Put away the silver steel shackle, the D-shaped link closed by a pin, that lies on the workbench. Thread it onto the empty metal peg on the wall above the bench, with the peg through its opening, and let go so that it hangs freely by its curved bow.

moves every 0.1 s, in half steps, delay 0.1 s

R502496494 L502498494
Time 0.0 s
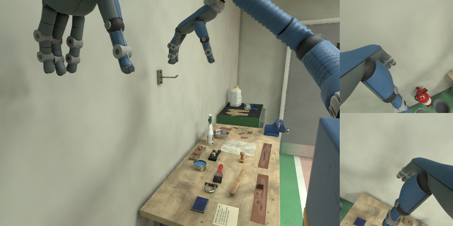C516 R521503490500600500410500544154t526483696i537667699m507668700r478668694e637497459 L454502376500600500590500456154t526517696i537333699m507332700r478332694e475444249

Ri499500500m500497500
Ri496500500m500469498r500484502
Ri493500499m501431477r500434490
Ri492500499m503416440r502407454
Ri494501499m503442434r504424417
R502496497m502477455r504468429
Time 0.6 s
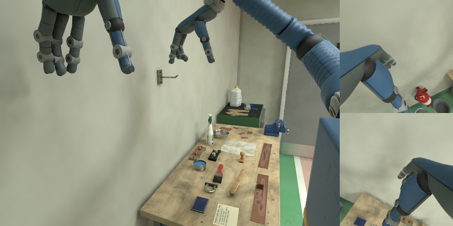C516 R521503490500600500410500545122t526483696i530667698m508593671r478597678e636497459 L454502375500600500590500456154t526517696i537333699m507332700r478332694e475444249

Ri499500500 L502496497
Rm501498490r500500490
Rt500501500i500499500m501500493
R509506494t500509502i500491503
R521522495t500514502i500486502m500500499e506536509
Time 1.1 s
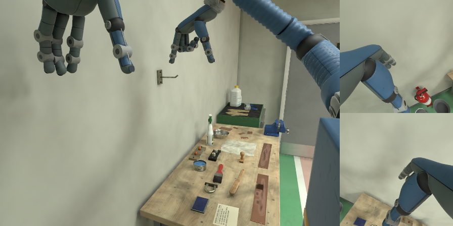C516 R521503490500600500410500545110t527482696i527667698m511570621r482564607e637497459 L455502376500600500590500456154t526517696i537333699m507332700r478332694e475444249

R538546498t500513501i500483501e515572516
R555570503i500489499e531594515
R568592508i499496500e542608511
R576608511t500500498i499497500
R575620513t500504498
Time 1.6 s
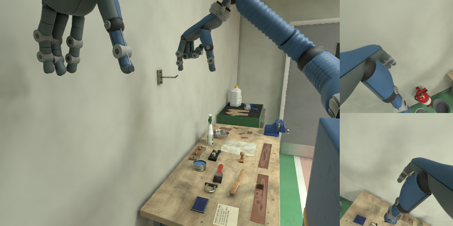C516 R528513491499600501411499545084t527499700i527647699m511570620r481564606e642510461 L454502376500600500590500456154t526517696i537333699m507332700r478332694e475444249

R571628515t500501500i500494500m500500499
R563630516t500512501i501487501m500500496r500501496
R557632520t500503500i501498500m499500500r500501500
R552634523i500505500m500500502r500500501
R547638527m500500502
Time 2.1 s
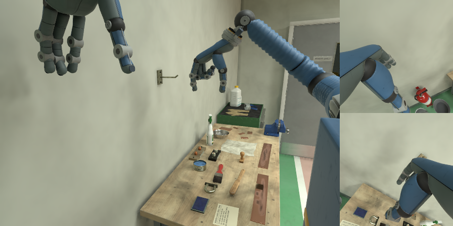C516 R542538495499600501411499545071t527507699i527636700m511570617r481565604e654535458 L455502376500600500590500456154t526517696i537333699m507332700r478332694e475444249

R543640529
R539640528i500501500
R533638529
R529640531e529570464
R524640532
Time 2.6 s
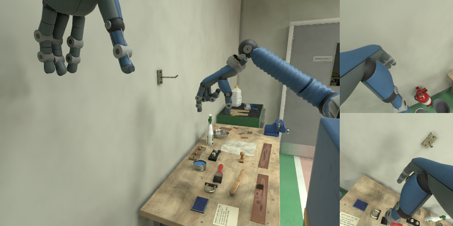C516 R550567502500600500410500544077t527504698i527644700m511570620r481565606e663554451 L455502376500600500590500456154t526517696i537333699m507332700r478332694e475444249

R521642533
R516642532
R514642532e517542473
R512642531e512538477
R509642532503500502500e507536480
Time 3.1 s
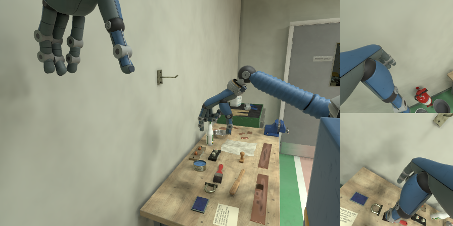C516 R554596509501600499410501544077t527504698i527644700m511570620r481565606e668565444 L455502376500600500590500456154t526517696i537333699m507332700r478332694e475444249

R505642531e503530485
R503642530e498526489
R501642528e492526494
R500642527e488522499
R498642526e484524501
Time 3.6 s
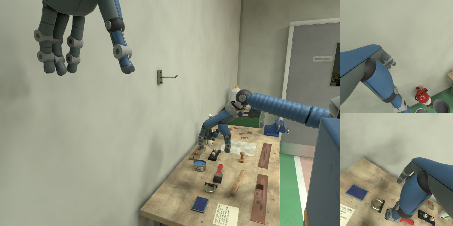C516 R554625516501600498410502543077t527504698i527644700m511570620r481565606e669570441 L455502376500600500590500456154t526517696i537333699m507332700r478332694e475444249

R498644523e478526503
R497644520e472532504
R497644518
R498634513e469514515
R498620509
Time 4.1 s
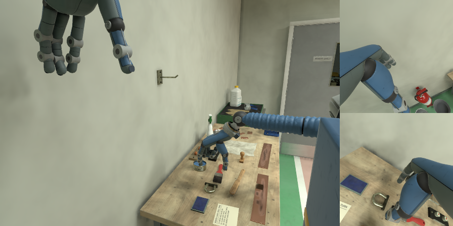C516 R554655521501600498410502543077t527504698i527644700m511570620r481565606e665575442 L455502376500600500590500456154t526517696i537333699m507332700r478332694e475444249

R499596504
R502574501
R501546498
R501522498
Re487518498
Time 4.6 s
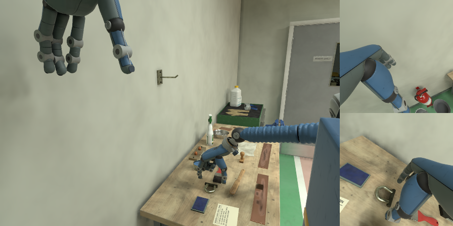C516 R553676522501600499410501544077t527504698i527644700m511570620r481565606e661577443 L455502376500600500590500456154t526517696i537333699m507332700r478332694e475444248

hold
hold
R500494497
Rt500505500i500496500
R500498497t500512500i500489500
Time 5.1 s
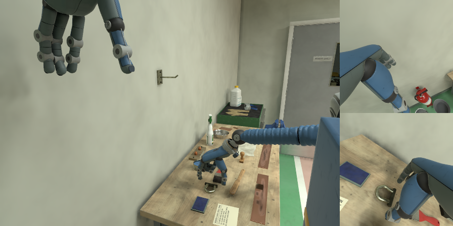C516 R553677523500600500410500544077t527504698i527644700m511570620r481565606e661579442 L455502376500600500590500456154t526517696i537333699m507332700r478332694e475444249

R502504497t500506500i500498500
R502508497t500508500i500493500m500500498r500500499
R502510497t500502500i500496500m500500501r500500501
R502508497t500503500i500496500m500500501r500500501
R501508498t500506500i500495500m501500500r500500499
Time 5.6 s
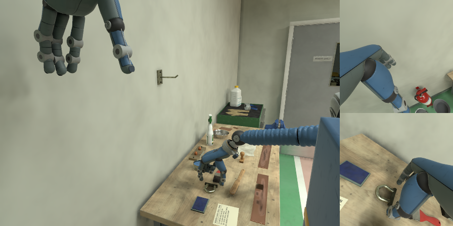C516 R553679523500600500410500544061t527515698i527634700m511570619r481565606e661579442 L455502376500600500590500456154t526517696i537333699m507332700r478332694e475444249

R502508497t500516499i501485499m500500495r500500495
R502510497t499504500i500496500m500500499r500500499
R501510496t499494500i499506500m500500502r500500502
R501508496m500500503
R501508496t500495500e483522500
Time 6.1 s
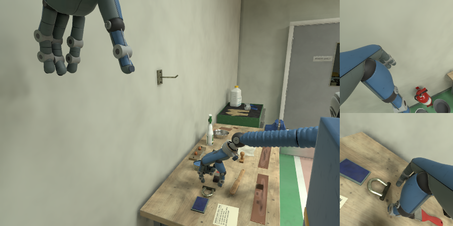C516 R553682523500600500410500544051t526522698i527628700m511570618r482564605e660581442 L455502376500600500590500456154t526517696i537333699m507332700r478332694e475444249

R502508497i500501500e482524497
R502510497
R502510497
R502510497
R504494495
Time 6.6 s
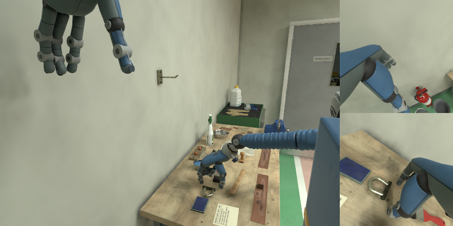C516 R553684523499600500410500544058t526517698i526632700m511570620r481565606e659583441 L455502376500600500590500456154t526517696i537333699m507332700r478332694e475444249

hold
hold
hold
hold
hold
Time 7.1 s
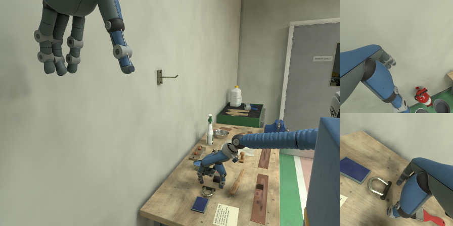C516 R553684523500600500410500544059t526517698i526633700m511570620r481565606e659582441 L454502376500600500590500456154t526517696i537333699m507332700r478332694e475444249

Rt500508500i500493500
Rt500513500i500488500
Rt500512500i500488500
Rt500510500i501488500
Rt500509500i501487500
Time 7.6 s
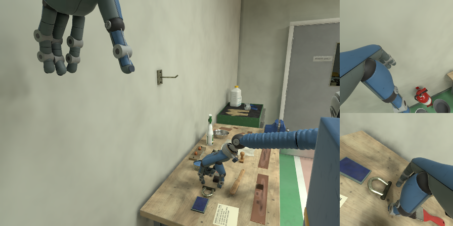C516 R553684523500600500410500544042t526528698i526622700m511570620r481565606e659582441 L455502376500600500590500456154t526517696i537333699m507332700r478332694e475444249

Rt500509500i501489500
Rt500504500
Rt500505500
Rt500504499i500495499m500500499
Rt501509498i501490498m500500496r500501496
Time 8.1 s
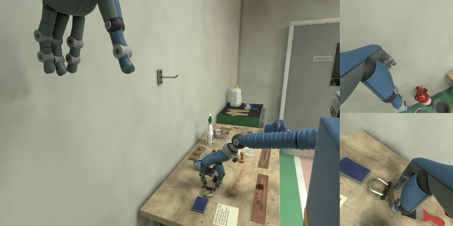C516 R553684523500600500410500544025t526539698i528609700m511570619r481565606e659582441 L455502376500600500590500456154t526517696i537333699m507332700r478332694e475444249

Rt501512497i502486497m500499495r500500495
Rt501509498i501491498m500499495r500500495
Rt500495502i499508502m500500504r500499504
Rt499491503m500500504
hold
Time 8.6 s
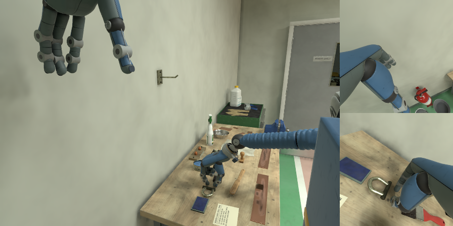C516 R553684523500600500410500544009t527549696i529599698m511569615r482565602e659582441 L455502376500600500590500456154t526517696i537333699m507332700r478332694e475444249

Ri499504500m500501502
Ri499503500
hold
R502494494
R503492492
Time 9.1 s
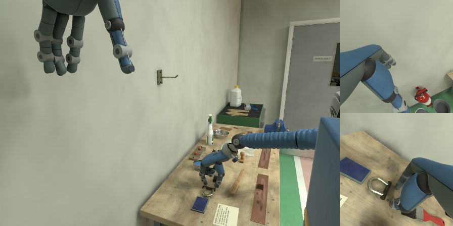C516 R553684523500600500410500544022t526542698i528608700m511570620r481564607e659582442 L455502376500600500590500456154t526517696i537333699m507332700r478332694e475444249

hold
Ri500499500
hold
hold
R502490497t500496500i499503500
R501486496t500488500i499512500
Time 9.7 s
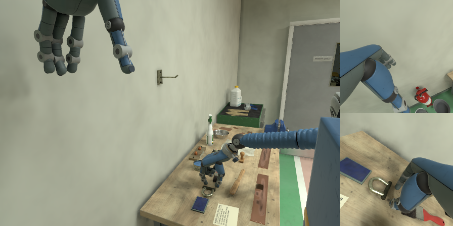C516 R553683522500600500410500544022t526541698i528608700m511570620r481564607e660582441 L455502376500600500590500456154t526517696i537333699m507332700r478332694e475444249

R501482496t500480500i499520500
R500480493t500476500i499524500
R499478492
R498478489
R497480488
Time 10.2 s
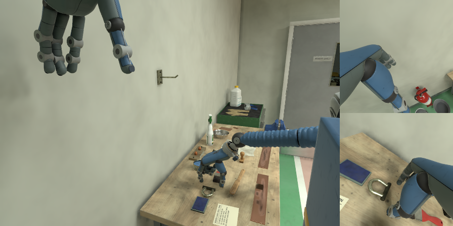C516 R553681522500600500410499544063t526514698i526636700m511570620r481564607e661580442 L455502376500600500590500456154t526517696i537333699m507332700r478332694e475444249

R495482486
R493484485e490506503
R493484485e490506503
R493486482e492508501
R494488481
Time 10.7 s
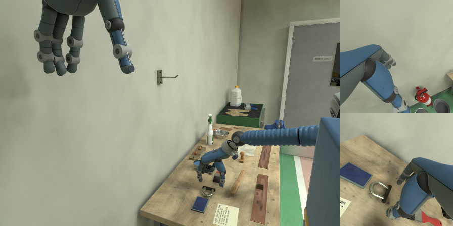C516 R552678520500600500410500544065t526513698i526636700m511570620r481564607e662579442 L455502376500600500590500456154t526517696i537333699m507332700r478332694e475444249

R493490480
R493494480500502500500
R491494481
R491496481
R493498482
